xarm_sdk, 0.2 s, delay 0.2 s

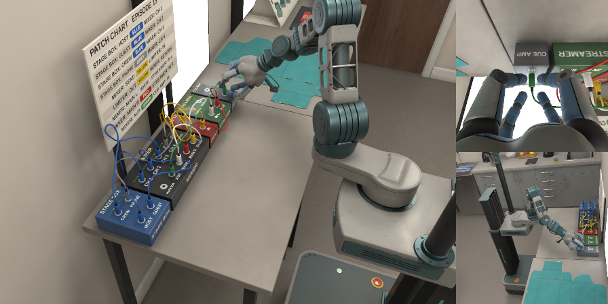R 621 -288 944, 71 0 -70, 50 70 51, 36, tips 0 -26 158, 26 0 157, 0 28 157, -26 0 157. Base. Camera 215 845 1758, 24 -69 -68, -94 -35 2
arm.set_servo_cartesian([621.3, -288.4, 943.8, 144.3, 29.9, 125.0])
arm.set_gripper_position(189)
arm.move_thumb(0.0, -26.2, 157.6)
arm.move_index(26.5, 0.0, 157.1)
arm.move_middle(0.0, 28.4, 157.4)
arm.move_ring(-26.4, 0.0, 157.1)
base.move(0.0, 0.0, 0.0)

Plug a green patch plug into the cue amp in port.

arm.set_servo_cartesian([574.0, -288.2, 974.1, 148.0, 27.9, 127.0])
arm.set_gripper_position(217)
arm.move_thumb(0.0, -31.2, 157.6)
arm.move_index(31.1, 0.0, 157.1)
arm.move_middle(0.0, 33.1, 158.4)
arm.move_ring(-31.1, 0.0, 157.2)
base.move(0.2, 0.0, 0.0)
